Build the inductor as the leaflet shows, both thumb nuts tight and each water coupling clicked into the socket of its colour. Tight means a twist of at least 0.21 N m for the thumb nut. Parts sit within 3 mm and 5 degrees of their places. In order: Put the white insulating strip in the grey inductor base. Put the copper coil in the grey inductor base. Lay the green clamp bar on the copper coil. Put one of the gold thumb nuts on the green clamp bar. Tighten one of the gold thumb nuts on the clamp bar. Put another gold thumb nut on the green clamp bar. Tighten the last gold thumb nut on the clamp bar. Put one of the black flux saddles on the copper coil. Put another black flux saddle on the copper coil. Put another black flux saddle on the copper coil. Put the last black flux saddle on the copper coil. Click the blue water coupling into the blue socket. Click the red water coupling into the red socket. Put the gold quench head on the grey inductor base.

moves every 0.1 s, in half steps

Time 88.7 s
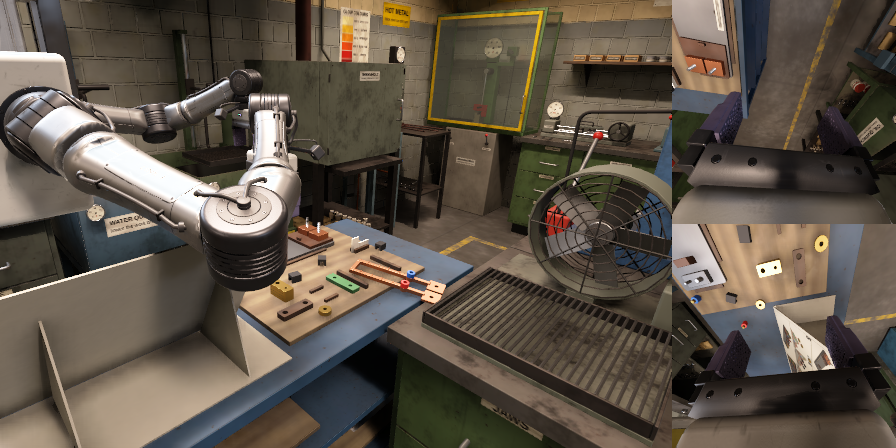C521 R469566440500600501570500429094e472547363 L435558553500600500430500571094e362544568

hold
R500496500 L500502500
R500490500e500490500 Le498496500
R500480500e500480500 Le496492500
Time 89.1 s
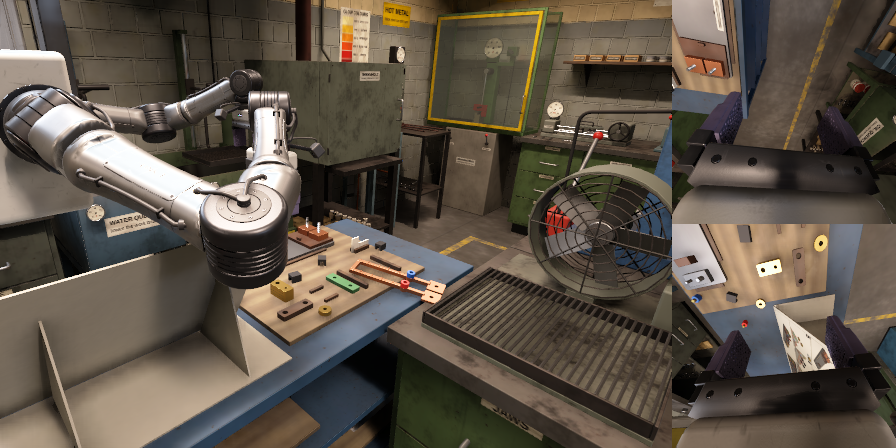C521 R469564440500600501570500429094e472547363 L435558553500600500430500571094e362544568

R500472500e500470500 Le494488500
R500468500e500466500 Le494486500
R500468500e500466500 Le494484498
R500468500e498468500 Le494484498
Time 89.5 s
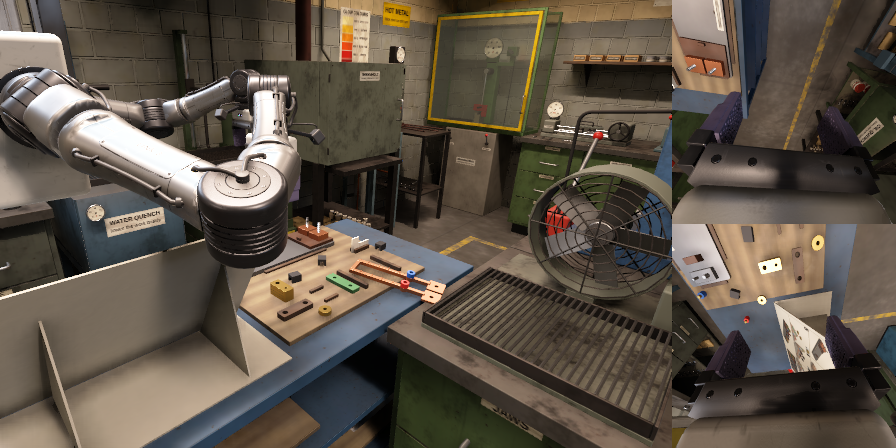C521 R469557440500600501570500429094e472540363 L435558553500600500430500571094e360541568

R500472500e500470500 L500500500e494486498
R500480500e500478500 L500498500e496490500
R500488500
hold
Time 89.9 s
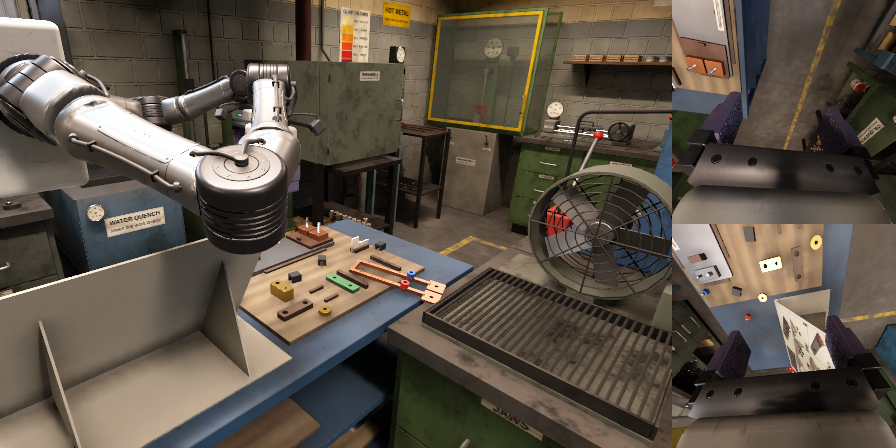C521 R469553440500600501570500429094e472535363 L435558553500600500430500571094e360539568

hold
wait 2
L500500500 B500499500
B500491500
B500477500
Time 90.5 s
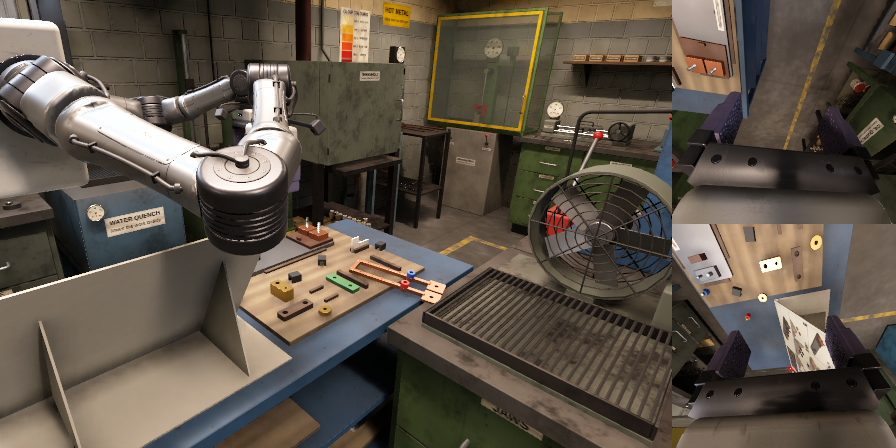C521 R469553439500600501570500429094e473535362 L436558553500600501430500571094e360539567

B500462500
B500451500
B501446501
B501448501
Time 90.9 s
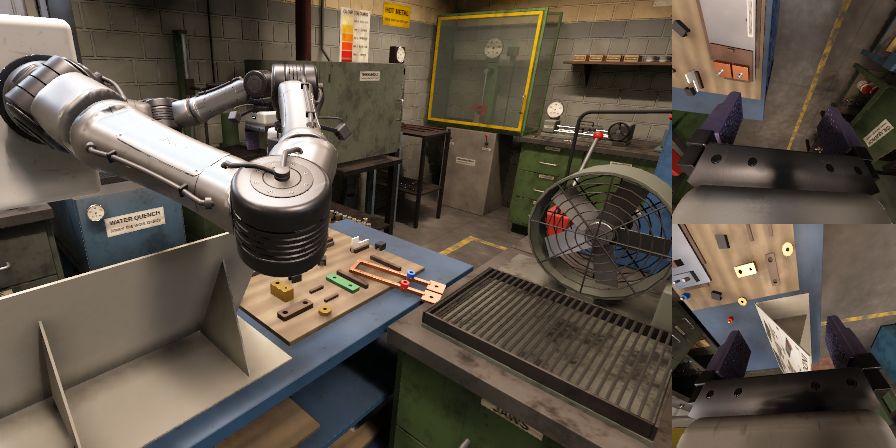C521 R484553425500600501570500429094e487535348 L450558538500600500430500571094e374539553

B500455501
B500467500
B500483500
B500494495
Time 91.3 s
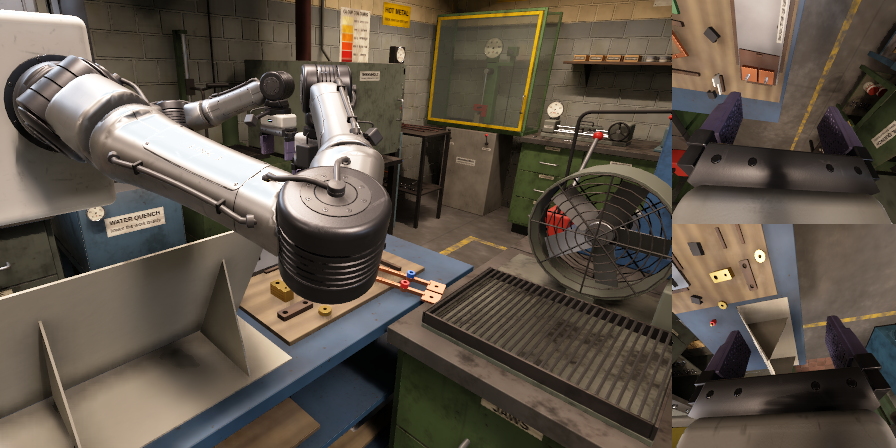C521 R495553414501600500570500429094e498535338 L461558527500600500430500571094e385539542

B500492482
B500482465
B501472450
B502466440
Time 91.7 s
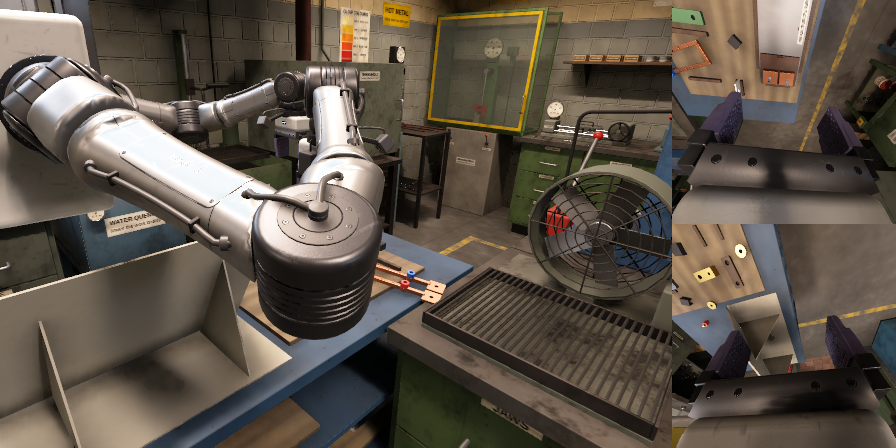C521 R498553398500600501563500423094e495535321 L475558514500600500437500578094e401539536

B503464435
B505465436
B506469443
B506476454
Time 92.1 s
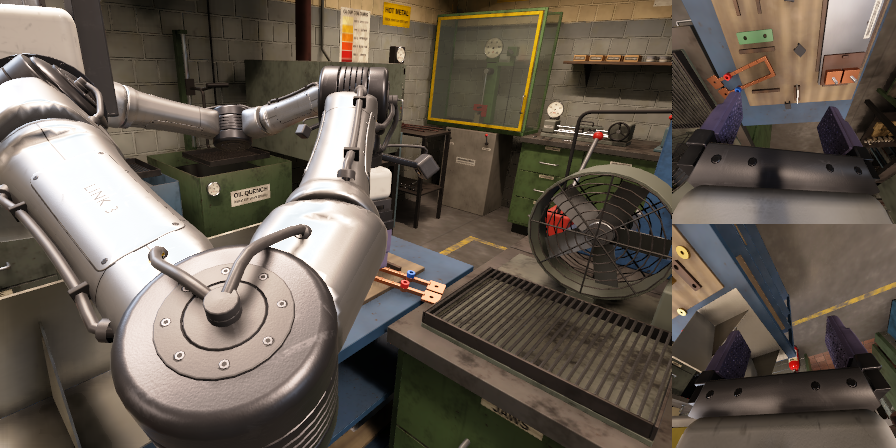C521 R504553364501600501547500412094e486535289 L503558482500600500453500588094e435539517

B505485469
B502494486
hold
hold
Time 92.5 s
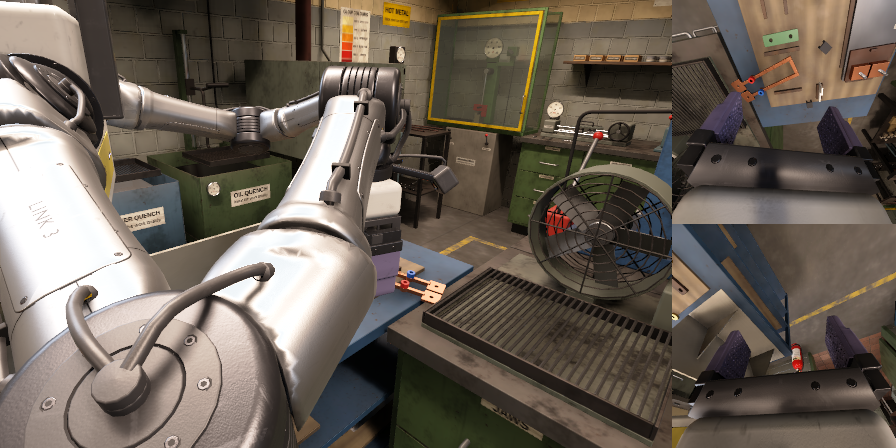C521 R504553354501600501542500409094e482535280 L511558472500600500458500591094e445539511

hold
hold
hold
hold
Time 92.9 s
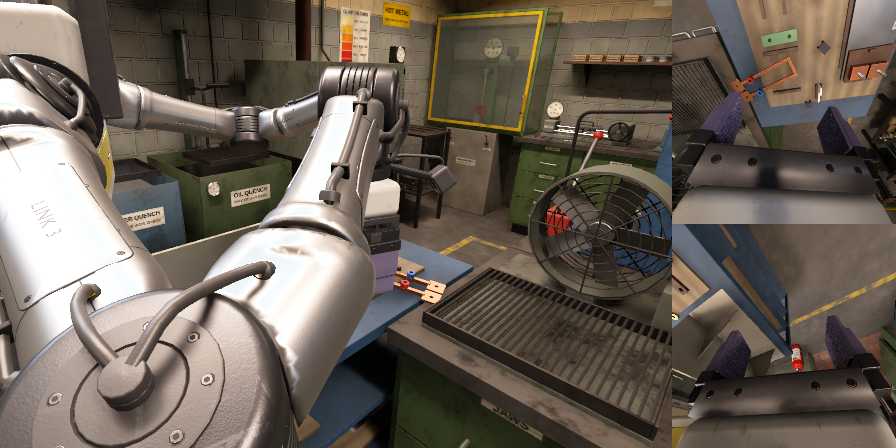C521 R504553354501600500542500409094e482535281 L510558472500600500458500591094e444539512

L500504504500500500460
L500508508500498500460e496492510
L502516516500496500460e492484518
L502522524500494500500e488482522
